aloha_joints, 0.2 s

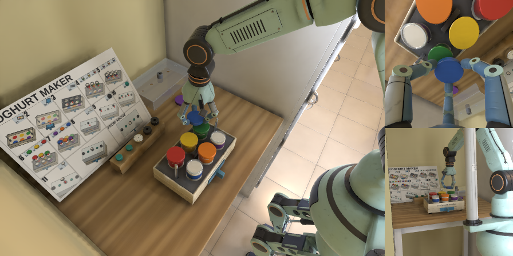R joints -14 23 95 -3 53 3, 487 122 972, 1 0 -100, 97 23 1, 50, tips 0 -32 146, 29 16 146, -29 17 146. Torso joints 255. Base. Camera 221 545 1527, 34 -53 -78, -81 -59 4
[-0.247, 0.399, 1.656, -0.055, 0.924, 0.046, 0.35, 0.000, -0.032, 0.146, 0.029, 0.016, 0.146, -0.029, 0.017, 0.146, 0.255, 0.000, 0.000, 0.000]

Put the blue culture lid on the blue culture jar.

[-0.350, 0.365, 1.701, -0.076, 0.920, 0.153, 0.25, 0.000, -0.023, 0.143, 0.017, 0.009, 0.142, -0.016, 0.008, 0.141, 0.255, 0.000, 0.000, 0.000]
